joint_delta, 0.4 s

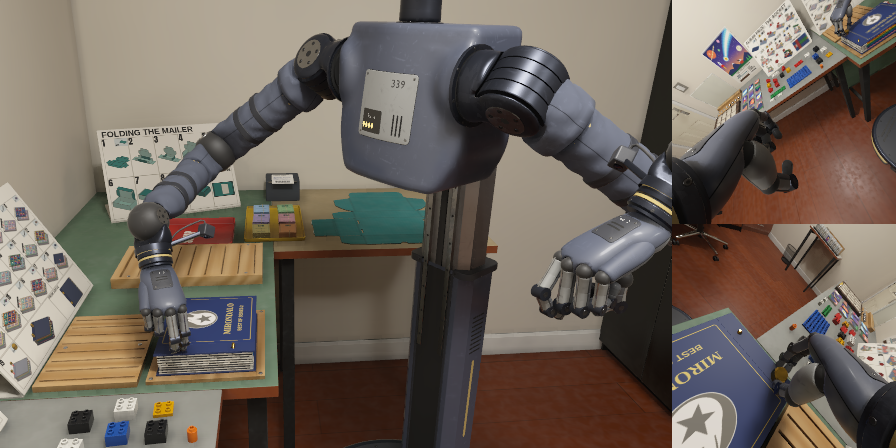R joints 31 46 -56 95 78 -52 -46, 461 -165 71, -1 0 -100, 27 96 0, 17, tips 16 30 124, 24 63 125, 6 63 125, -9 41 57, -22 41 52. L joints -47 34 73 135 93 -90 -33, 230 434 303, 0 0 -100, -88 48 0, 22, tips 16 -21 107, 17 -73 108, 6 -44 74, -10 -40 66, -21 -39 60. Torso joints 809. Base. Camera 823 685 631, -61 -71 -35, -76 65 2

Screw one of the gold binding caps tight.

R418512542596224559905485t500511497i499494499m500493498r499501499l500500498 L500500500500499500500499t500500500i500500500m500500500r500500499l500500500 B500500500
